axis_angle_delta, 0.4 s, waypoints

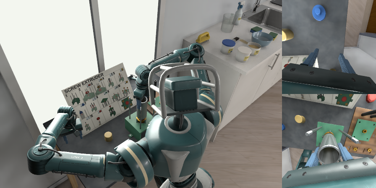R 350 -98 217, 0 0 -100, 38 -93 0, 57. L 473 272 85, 1 0 -100, 26 97 0, 66. Base. Camera -301 483 1090, 55 -49 -68, -65 -76 2

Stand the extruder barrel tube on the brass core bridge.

right position: 0.0 0.0 -1.4; rotation: 0.27 -0.48 0.83 0.1; gripper: 4.7
left position: 0.0 0.1 0.0; rotation: -0.07 -0.04 -1.00 0.3
base: 0.0 0.0 0.0
